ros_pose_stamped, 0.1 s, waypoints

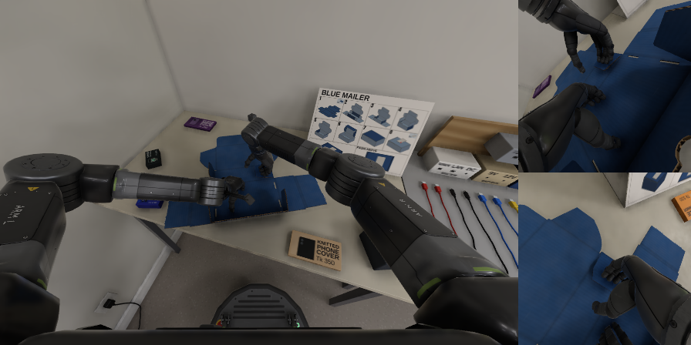R 585 20 847, 7 49 -87, 23 -85 -47, 52, tips 15 13 124, 21 80 126, 5 80 125, -12 81 122, -27 83 109. L 450 85 816, 1 0 -100, -96 28 -2, 84, tips 15 3 124, 21 -96 125, 4 -97 125, -12 -96 122, -28 -97 106. Base. Head 0 49. Camera 77 2 1410, 65 0 -76, 0 -100 0
right_pose: {position: {x: 0.5847, y: 0.0198, z: 0.8470}, orientation: {x: -0.961, y: -0.102, z: -0.062, w: 0.250}}
right_gripper: {position: 0.0518}
right_thumb: {thumb_x: 0.0150, thumb_y: 0.0130, thumb_z: 0.1244}
right_index: {index_x: 0.0209, index_y: 0.0797, index_z: 0.1256}
right_middle: {middle_x: 0.0045, middle_y: 0.0800, middle_z: 0.1248}
right_ring: {ring_x: -0.0125, ring_y: 0.0812, ring_z: 0.1219}
right_little: {little_x: -0.0272, little_y: 0.0832, little_z: 0.1093}
left_pose: {position: {x: 0.4499, y: 0.0849, z: 0.8164}, orientation: {x: -0.601, y: 0.799, z: -0.006, w: 0.005}}
left_gripper: {position: 0.0842}
left_thumb: {thumb_x: 0.0152, thumb_y: 0.0026, thumb_z: 0.1242}
left_index: {index_x: 0.0213, index_y: -0.0960, index_z: 0.1254}
left_middle: {middle_x: 0.0043, middle_y: -0.0971, middle_z: 0.1251}
left_ring: {ring_x: -0.0123, ring_y: -0.0960, ring_z: 0.1218}
left_little: {little_x: -0.0277, little_y: -0.0967, little_z: 0.1063}
base: {forward: 0.0000, left: 0.0000, turn_left: 0.000}
head: {pan: -0.002, tilt: 0.849}

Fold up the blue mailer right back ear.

right_pose: {position: {x: 0.5859, y: 0.0156, z: 0.8651}, orientation: {x: -0.961, y: -0.101, z: -0.063, w: 0.248}}
right_gripper: {position: 0.0514}
right_thumb: {thumb_x: 0.0149, thumb_y: 0.0128, thumb_z: 0.1244}
right_index: {index_x: 0.0217, index_y: 0.0802, index_z: 0.1256}
right_middle: {middle_x: 0.0045, middle_y: 0.0798, middle_z: 0.1258}
right_ring: {ring_x: -0.0126, ring_y: 0.0814, ring_z: 0.1219}
left_pose: {position: {x: 0.4480, y: 0.0865, z: 0.8025}, orientation: {x: -0.610, y: 0.792, z: -0.002, w: 0.001}}
left_gripper: {position: 0.0688}
left_thumb: {thumb_x: 0.0199, thumb_y: -0.0084, thumb_z: 0.1261}
left_index: {index_x: 0.0213, index_y: -0.0961, index_z: 0.1254}
left_middle: {middle_x: 0.0041, middle_y: -0.1000, middle_z: 0.1261}
left_little: {little_x: -0.0282, little_y: -0.0966, little_z: 0.1058}
base: {forward: 0.0000, left: -0.0001, turn_left: -0.001}
head: {pan: 0.000, tilt: 0.848}
